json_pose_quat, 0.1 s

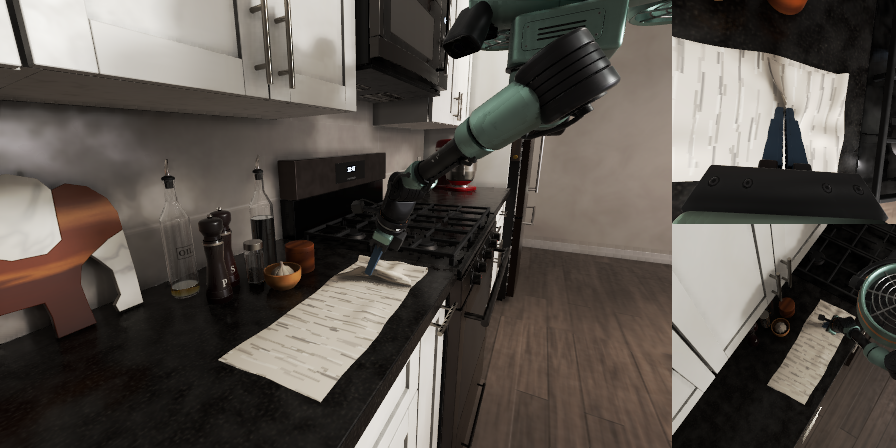R 372 135 949, 44 -20 -88, 5 -97 25, 3. Camera 46 788 1246, 53 -81 -24, -84 -54 -3
{"arm": {"position": [0.372, 0.135, 0.949], "rotation": [0.117, 0.967, 0.053, 0.219], "gripper": 0.003}}

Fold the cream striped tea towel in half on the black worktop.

{"arm": {"position": [0.371, 0.149, 0.975], "rotation": [0.118, 0.967, 0.053, 0.218], "gripper": 0.000}}
